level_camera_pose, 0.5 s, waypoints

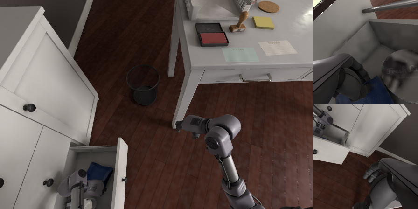R 142 658 195, 0 100 0, -87 0 50, 60, tips 15 9 125, 24 84 125, 5 84 125, -11 40 66, -27 37 60. L -349 997 -59, -10 99 2, -98 -10 17, 1, tips 15 -41 122, 21 -58 125, 5 -55 124, -12 -43 56, -28 -40 51. Base. Head -20 62. Camera 1145, 0 88 47, 100 0 0
R536664299500600500413500550060t500500500i500500500m500500500r500500500l500500500 L413749235490599502402490517001t500500500i500500500m500500500r500500500l500500500 B500500500 E500500

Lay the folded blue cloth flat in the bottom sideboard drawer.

R536664299500600500413500550061i500501500m500501499 L412747233487599503402487516000t501489496i499507498m500506497r500501500l501501501
